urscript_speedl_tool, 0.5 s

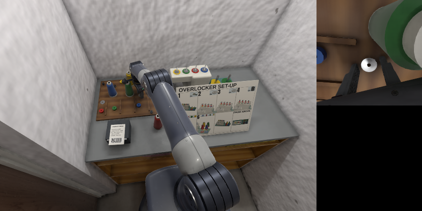R -119 798 672, 0 100 0, -48 0 87, 42. Base. Head -7 54. Camera 818, 0 81 59, 100 0 0

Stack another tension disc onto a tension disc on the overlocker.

speedl(in_tool([0.000, 0.000, 0.000, 0.00, 0.00, 0.00]), a=5)
rq_move(254)
set_base([0.000, 0.000, 0.000])
set_head([0.00, 0.00])
